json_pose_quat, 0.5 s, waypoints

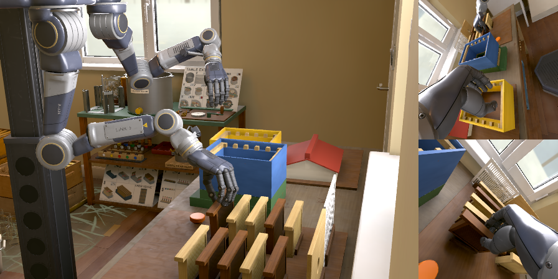R 471 -246 108, 11 -18 -98, 95 -25 15, 14, tips 16 32 124, 21 60 126, 4 61 125, -12 61 122, -27 57 109. L 405 312 242, 0 -1 -100, -22 98 -1, 29, tips 15 -25 124, 21 -69 126, 4 -69 126, -12 -69 121, -28 -71 109. Base. Camera 550 -1387 605, -9 95 -28, 100 9 -2
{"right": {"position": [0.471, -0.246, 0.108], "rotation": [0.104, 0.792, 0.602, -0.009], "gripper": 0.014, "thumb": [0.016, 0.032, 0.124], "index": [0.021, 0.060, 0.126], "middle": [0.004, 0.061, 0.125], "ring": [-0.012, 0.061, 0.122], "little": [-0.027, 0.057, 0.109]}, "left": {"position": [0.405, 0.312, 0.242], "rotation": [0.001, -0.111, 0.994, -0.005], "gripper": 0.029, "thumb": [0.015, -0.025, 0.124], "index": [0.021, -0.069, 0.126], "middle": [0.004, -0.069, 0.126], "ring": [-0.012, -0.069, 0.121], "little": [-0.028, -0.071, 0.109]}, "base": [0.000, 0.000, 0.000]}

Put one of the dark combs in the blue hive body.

{"right": {"position": [0.471, -0.246, 0.137], "rotation": [0.101, 0.791, 0.603, -0.008], "gripper": 0.000, "thumb": [0.017, 0.049, 0.119], "index": [0.021, 0.050, 0.122], "middle": [0.004, 0.057, 0.123], "ring": [-0.013, 0.059, 0.122]}, "left": {"ring": [-0.012, -0.069, 0.122]}}
